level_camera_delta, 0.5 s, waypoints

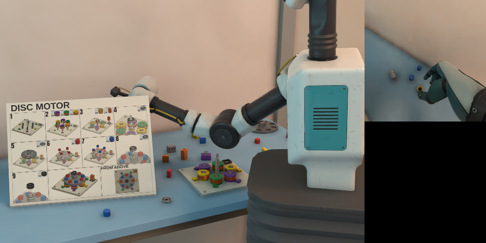R -240 713 1777, -26 95 -17, -55 0 83, 21, tips 15 22 125, 15 71 125, 6 44 74, -10 40 67, -22 39 60. Base. Camera 781, 0 35 94, 100 1 0

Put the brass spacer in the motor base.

R499548499500500501500t500500500i500500500m499500500r500501499l500501499 B500500500
